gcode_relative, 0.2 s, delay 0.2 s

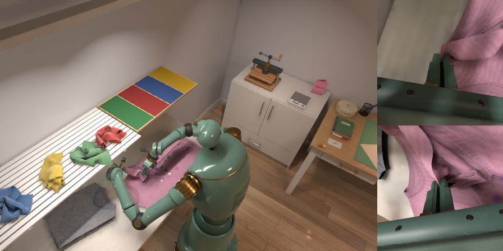R 460 210 862, 17 47 -87, 26 -87 -42, 3. L 568 298 889, 42 -51 -75, -90 -15 -41, 3. Base. Camera -282 897 2302, 38 -60 -70, -80 -60 8

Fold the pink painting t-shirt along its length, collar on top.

T1 G91 G1 X12.2 Y3.7 Z8.8 A-0.4 B-2.9 C3.1 S1.8
T2 G91 G1 X11.2 Y4.2 Z-12.9 A0.6 B2.0 C-0.5 S5.6
